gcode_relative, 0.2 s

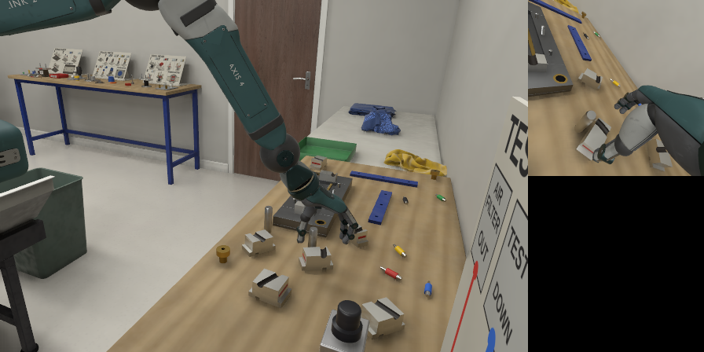R 481 -502 79, 6 4 -100, 53 -84 0, 83, tips 15 -2 124, 21 96 125, 4 96 125. Base. Camera -217 -658 490, 85 37 -36, 41 -91 4

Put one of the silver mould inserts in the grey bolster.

G91 G1 X-0.3 Y6.7 Z-16.3 A0.2 B-0.8 C-0.7 S83.1
